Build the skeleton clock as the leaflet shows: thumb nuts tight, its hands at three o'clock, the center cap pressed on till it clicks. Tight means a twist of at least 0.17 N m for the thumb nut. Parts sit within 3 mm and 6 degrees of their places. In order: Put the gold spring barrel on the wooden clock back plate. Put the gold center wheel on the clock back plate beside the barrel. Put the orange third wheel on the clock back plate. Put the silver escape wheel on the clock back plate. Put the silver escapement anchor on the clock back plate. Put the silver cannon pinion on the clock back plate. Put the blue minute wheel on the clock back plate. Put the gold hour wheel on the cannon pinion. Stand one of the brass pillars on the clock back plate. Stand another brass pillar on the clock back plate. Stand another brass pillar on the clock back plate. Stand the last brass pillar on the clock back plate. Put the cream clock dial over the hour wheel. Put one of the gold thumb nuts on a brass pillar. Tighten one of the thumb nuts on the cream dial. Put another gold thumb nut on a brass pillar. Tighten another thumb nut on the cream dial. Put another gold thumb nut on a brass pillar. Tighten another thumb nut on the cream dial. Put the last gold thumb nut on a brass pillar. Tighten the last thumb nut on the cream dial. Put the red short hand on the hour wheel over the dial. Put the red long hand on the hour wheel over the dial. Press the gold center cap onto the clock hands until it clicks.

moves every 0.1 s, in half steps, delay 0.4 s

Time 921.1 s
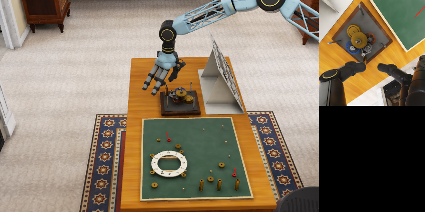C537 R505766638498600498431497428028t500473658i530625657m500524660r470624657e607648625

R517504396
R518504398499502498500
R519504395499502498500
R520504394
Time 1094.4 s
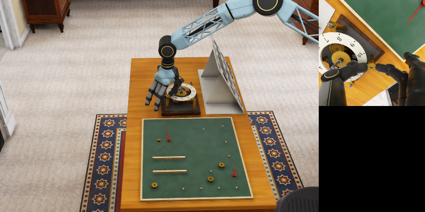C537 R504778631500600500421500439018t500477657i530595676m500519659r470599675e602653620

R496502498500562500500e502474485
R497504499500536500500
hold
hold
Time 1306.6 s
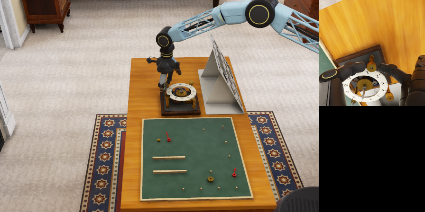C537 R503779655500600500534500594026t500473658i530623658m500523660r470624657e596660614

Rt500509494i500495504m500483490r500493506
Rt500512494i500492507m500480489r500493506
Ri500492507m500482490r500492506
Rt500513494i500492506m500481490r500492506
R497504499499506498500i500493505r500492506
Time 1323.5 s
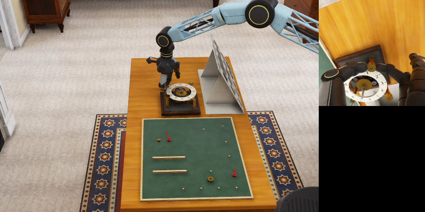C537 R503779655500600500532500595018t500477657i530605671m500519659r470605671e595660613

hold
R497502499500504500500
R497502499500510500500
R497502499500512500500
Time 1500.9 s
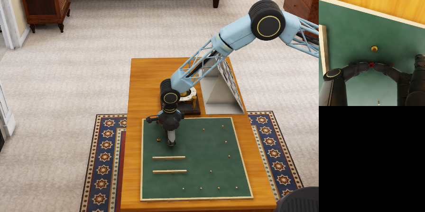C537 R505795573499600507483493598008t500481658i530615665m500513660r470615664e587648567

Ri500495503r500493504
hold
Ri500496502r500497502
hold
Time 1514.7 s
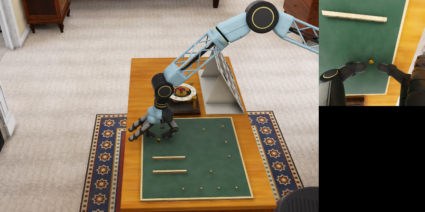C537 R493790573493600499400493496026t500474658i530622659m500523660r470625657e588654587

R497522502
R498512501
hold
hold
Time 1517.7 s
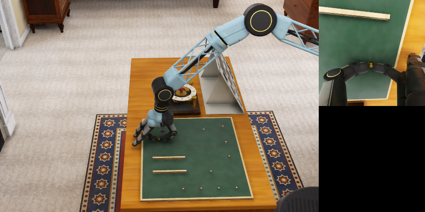C537 R493794573493600499400493496008t500482658i530606671m500513660r470601673e587657587

R497482499e514472508
R496482500
R496490500
hold
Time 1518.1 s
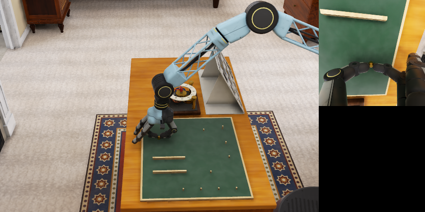C537 R493790573493600499400493496008t500482658i530606671m500513660r470601673e588654588

hold
hold
hold
R498490501
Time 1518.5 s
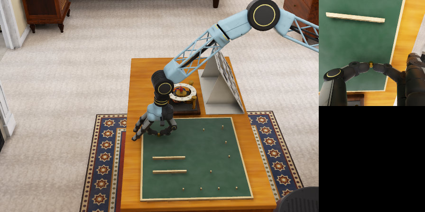C537 R493787573493600499400493496008t500482658i530606671m500513660r470601673e589653588

R497476502
R499464505
R500462507
R503462512
R507462515
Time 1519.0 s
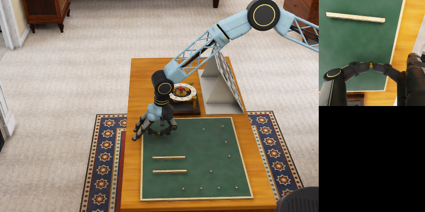C537 R493786573493600499400493496008t500482658i530606671m500513660r470601673e589651589

R506458522
R507456526
R510458532
R513462537
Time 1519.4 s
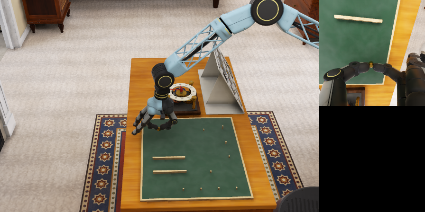C537 R494776575493600499400493496008t500482658i530606671m500513660r470601673e592645590

R517464544
R518464550
R522468557
R523472558
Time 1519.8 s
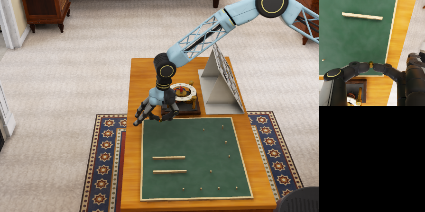C537 R497767581493600499400493496008t500482658i530606671m500513660r470601673e597639593

R526476563
R526480566e542466538
R524484572
R522490575
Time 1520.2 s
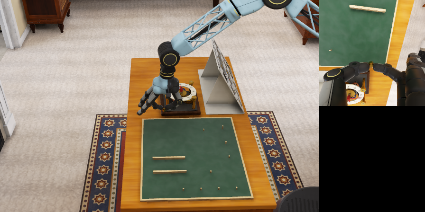C537 R501760592492600499400492496008t500482658i530606671m500513660r470601673e602633598

R521494574
R525498573
R528504574
R529510571
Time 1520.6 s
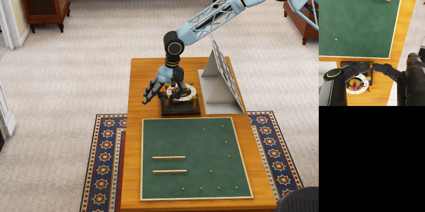C537 R506756604492600499400492496007t500482658i530606671m500513660r470601673e608629606

R524516567
R520520565
R518522561
R518524557e524498532
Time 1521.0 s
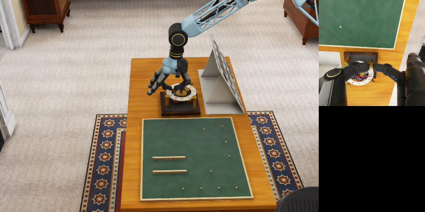C537 R511755618493600499400493496007t500482658i530606671m500513660r470601673e613628613

R517524551e524498532
R516524546
R515524540
R513526537
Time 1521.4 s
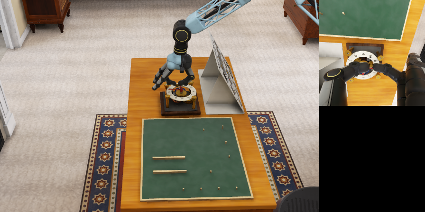C537 R516759631493600499400493496007t500482658i530606671m500513660r470601673e616630619

R510526532
R508522528
R503514517
hold
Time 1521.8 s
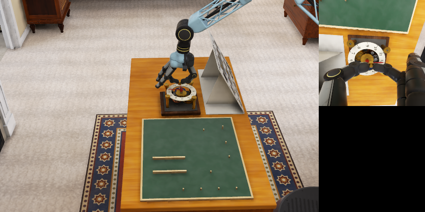C537 R520763641493600499400493496007t500482658i530606671m500513660r470601673e617633625

R497504499
hold
hold
R497510499
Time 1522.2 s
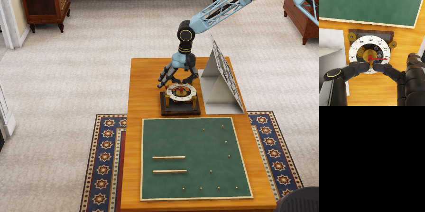C537 R521766645493600499400493496007t500482658i530606671m500513660r470601673e618634627

R497516499
R497518499
R497514502
R498510501
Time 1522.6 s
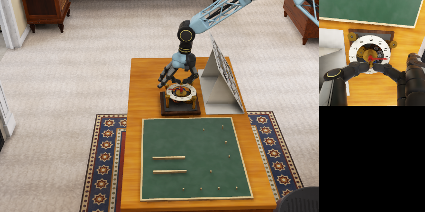C537 R521766644493600499400493496007t500482658i530606671m500513660r470601673e618634626

hold
hold
hold
R497506499
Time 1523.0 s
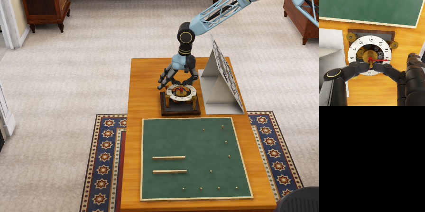C537 R521768644493600499400493496007t500482658i530606671m500513660r470601673e617635627

R497510499
R497512499
R498510501
hold
hold
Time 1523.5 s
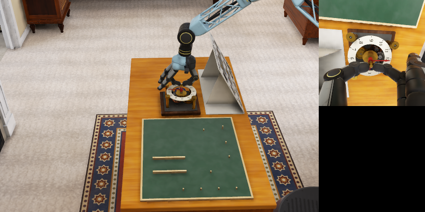C537 R521769644493600499400493496007t500482658i530606671m500513660r470601673e617636627

hold
R496506500
R497508499
R497510499
R497510499
hold
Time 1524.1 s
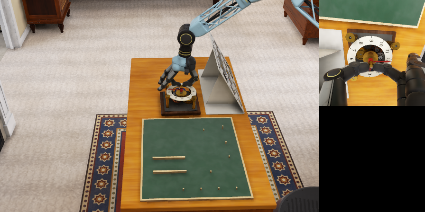C537 R521770644493600499400493496007t500482658i530606671m500513660r470601673e616636627

hold
R498510501t500505498i500505496m500491496r500501500
R497512502t500508496m500487493r500499500
R498514501t500509496i500504498m500485492r500497501
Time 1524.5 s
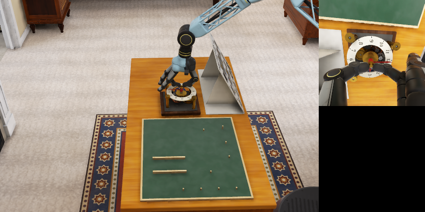C537 R521771644493600499400493496007t500482658i530606671m500513660r470601673e616636627

R498514501i500503498r500496502
R498514501r500496502
Ri500499500
Ri500497502
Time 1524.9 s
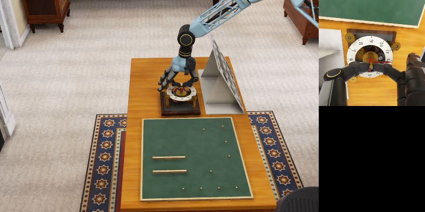C537 R521771644493600499400493496007t500482658i530606671m500513660r470599674e616637627

Ri500496502r500498501
Ri500495503
R498514501i500497501
R496518500i500497502
R496520500i500497501
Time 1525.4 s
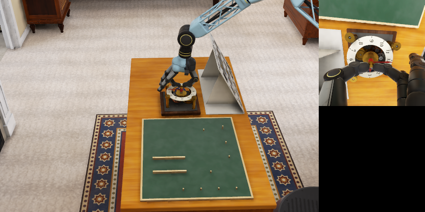C537 R521771644493600499400493496007t500482658i530607671m500513660r470596676e616637627

R496524500i500496502
hold
Rt500509496i500497501
hold
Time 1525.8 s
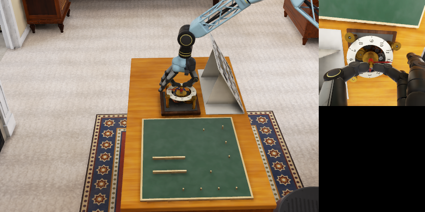C537 R521771644493600500400493496008t500482657i530599675m500513659r470595676e616637627

hold
R497516499t500508497i500498501m500488495
R497510499t500507498i500498501m500490496
R497506499t500506498m500491496
R499500498t500505498m500492497
R497496499m500493497
R497494499t500504498
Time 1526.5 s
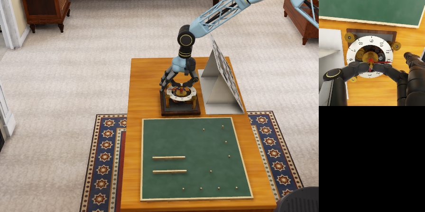C537 R521771644493600499400493496008t500481657i530595676m500512659r470595676e616637627

Rm500494496
hold
Rt500505498i500501499m500493496r500501499
Rr500502499
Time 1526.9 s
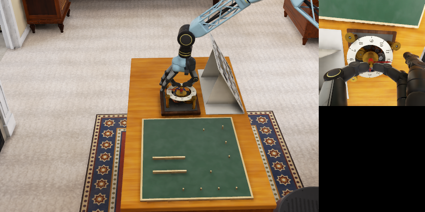C537 R521770644493600499400493496007t500482658i530595676m500512661r470595676e616636627

Ri500502499
Ri500503499r500503499
R497502499
R497504499t500502498i500500499m500497498r500501500
Rt500500499i500498501m500499500r500498501
Rt500499500m500501500
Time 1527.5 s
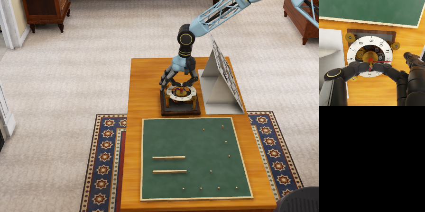C537 R521770644493600499400493496007t500482659i530598675m500512661r470598675e616636627

Rt500499500
Rt500498500m500502500
Ri500505497m500504500r500505497
Rt500495500i500516491m500507500r500516491
Rt500493499i500517490m500509499r500517490
R498504501t500491499i500516490m500511500r500516489
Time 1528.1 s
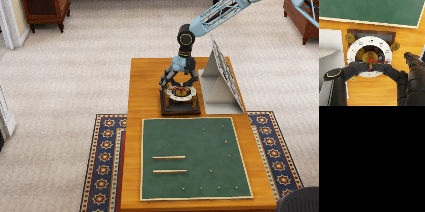C537 R521770644493600499400493496010t500480659i530596676m500513661r470596676e616636626

Rt500493499i500514490m500509500r500514490
Rt500496500i500510492r500511492
Ri500506495
Ri500502498r500502498
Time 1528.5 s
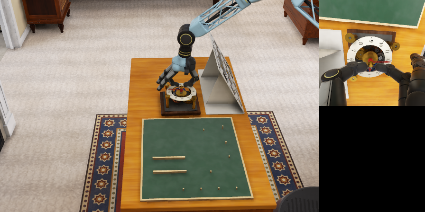C537 R521770644493600499400493496025t500474658i530613666m500522660r470613666e616636626

Ri500504497
R498498501
R498486501i500502498
R498472501
